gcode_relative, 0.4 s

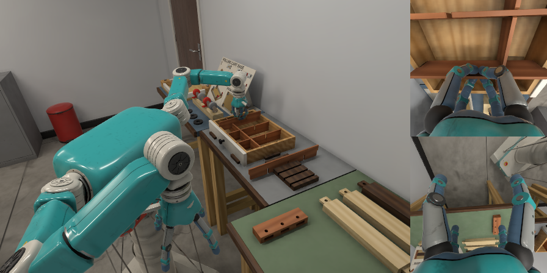R 427 -247 249, 0 0 -100, 0 100 0, 126, tips 0 -73 123, 72 0 123, 0 72 123, -72 0 123. L 204 626 82, -1 6 -100, 8 -100 -6, 5, tips 0 9 121, 10 0 122, 0 -9 123, -9 0 122. Base. Camera 679 -535 710, -45 74 -50, 88 47 -10

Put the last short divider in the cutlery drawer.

T2 G91 G1 X0.1 Y4.1 Z-1.9 A0.0 B0.0 C0.0 S0.0
T2 M100 (thumb) 0.0 1.1 0.1
T2 M100 (middle) 0.0 0.0 -1.0
T2 M100 (ring) 0.0 -1.0 0.0
